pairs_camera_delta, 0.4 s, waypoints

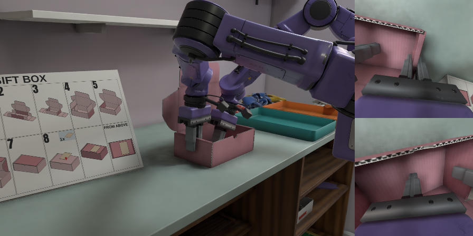R 121 100 1094, -28 96 -5, -61 -22 -76, 0. L 47 83 1006, -3 97 24, -67 15 -72, 14. Base. Camera 1166, 2 -97 -23

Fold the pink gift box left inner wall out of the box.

R: position x=+0 y=+15 z=+3 rotation rx=+0.0 ry=-0.1 rz=-0.5 | L: position x=+0 y=-5 z=+1 rotation rx=-0.1 ry=-0.3 rz=-0.2 grip=-2 | base forward=+0 left=+0 turn_left=+0.0
